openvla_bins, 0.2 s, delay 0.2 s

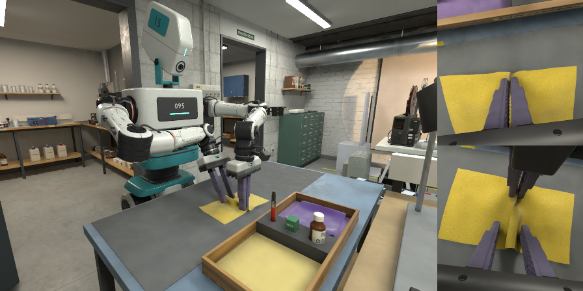R 33 191 772, 34 93 -15, -70 15 -70, 35. L 86 206 718, 1 98 20, -70 15 -70, 5. Base. Camera 364, -1 -98 -20

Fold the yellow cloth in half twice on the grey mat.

128 128 128 129 128 128 64 128 128 128 128 128 128 13 128 128 128
